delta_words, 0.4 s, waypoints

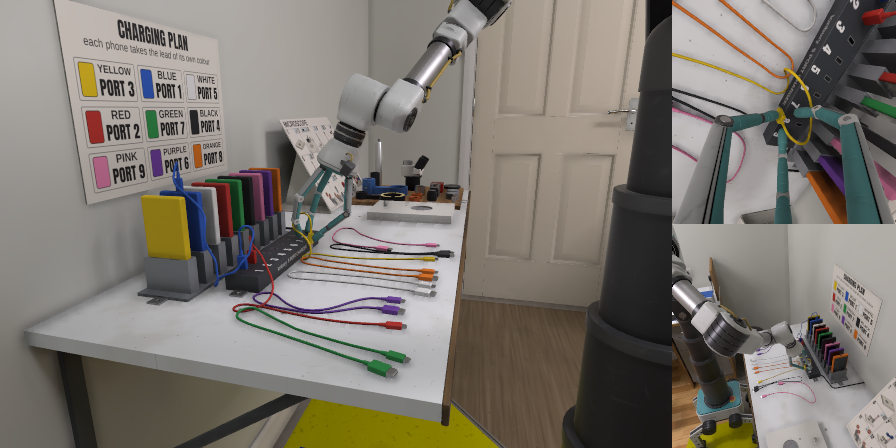R -61 245 885, -39 92 8, -87 -40 30, 28, tips 0 -15 201, 21 12 200, -20 8 201. Base. Camera 286, 0 25 97, 100 2 0

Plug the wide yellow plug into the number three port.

R left 5 down 1 away 1 tipleft 1 close 23t500502498i492495500m511496499 B500500500
